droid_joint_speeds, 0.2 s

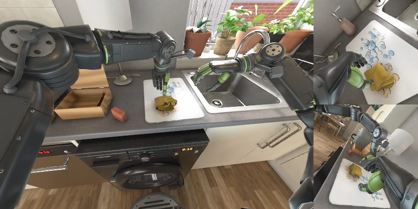R joints 71 63 -44 89 132 -78 -50, 468 -250 144, 10 45 -88, 19 86 47, 51, tips 15 14 124, 21 80 125, 4 80 125, -13 80 121, -28 83 109. L joints 121 -6 -115 61 110 -70 59, 539 -93 86, -23 1 -97, -97 6 23, 54, tips 15 -13 124, 21 -81 125, 4 -81 125, -12 -82 122, -28 -84 109. Torso joints 321. Base. Head -6 42. Camera 106 -12 386, 74 -8 -67, -11 -99 0

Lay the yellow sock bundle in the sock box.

[0.00, 0.01, 0.00, 0.00, 0.01, 0.00, -0.01, 0.47, 0.000, 0.000, 0.000, 0.000, 0.000, 0.000, 0.000, 0.000, 0.000, 0.000, 0.000, 0.000, 0.000, 0.000, 0.000, -0.16, -0.02, 0.15, -0.07, -0.18, -0.15, 0.08, 0.44, 0.000, 0.000, 0.000, 0.000, 0.000, 0.000, 0.000, 0.000, 0.000, 0.000, 0.000, 0.000, 0.000, 0.000, 0.000, 0.000, 0.000, 0.000, 0.00, 0.00, 0.00]
